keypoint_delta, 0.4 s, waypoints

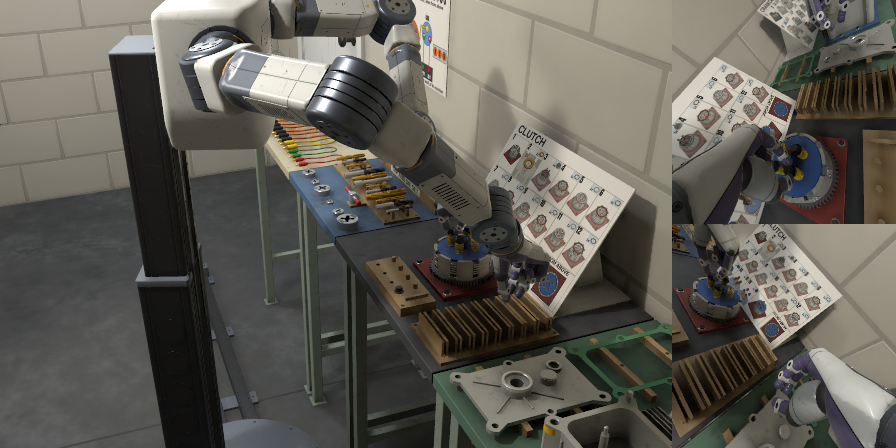R 292 725 1112, 0 100 0, 72 0 69, 10, tips 15 34 124, 23 59 125, 6 59 126, -10 40 66, -21 39 59. L 235 766 1437, -1 100 0, -87 -1 49, 2, tips 12 -34 124, 20 -59 126, 7 -44 64, -10 -40 57, -22 -41 52. Base. Camera 1746, -1 46 89, 100 2 0

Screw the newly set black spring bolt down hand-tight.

R500500500t501500500r500500500l501500499 L500500500492501504508501496t502506500i498493500m500500506r500499506l501501506 B500500500
